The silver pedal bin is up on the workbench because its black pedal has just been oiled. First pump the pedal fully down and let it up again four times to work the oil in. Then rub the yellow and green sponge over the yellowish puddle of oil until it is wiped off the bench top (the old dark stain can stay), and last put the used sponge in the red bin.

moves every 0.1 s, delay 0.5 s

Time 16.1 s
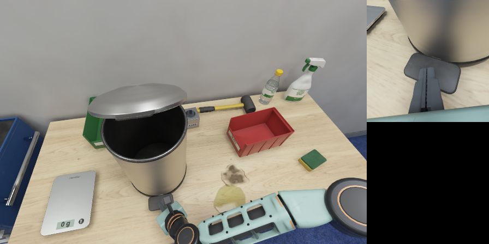C553 R476682291449562559576500565000e590602270

R500501500
R500505499
R500508499
R500510500
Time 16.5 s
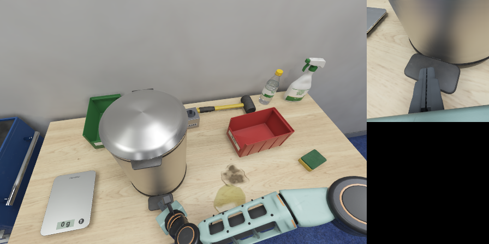C553 R476680291449563559576500565000e591601270

R500514500
R501520500
R501524500
R501526500e500516496
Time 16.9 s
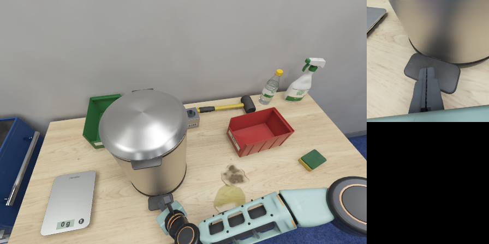C553 R476681291449562559576500565000e590602270

R501526500e498518495
R501522500
R501511499
R501498499
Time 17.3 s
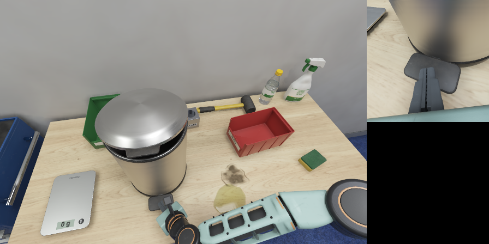C553 R476683291448561560576500565000e590604269

R501489499
R500481499
R500478500
R500478499
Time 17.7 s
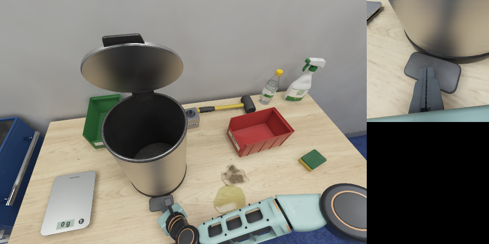C553 R476688291449562560576500565000e590607268

R503476497
R506476493
R509476489
R511479486
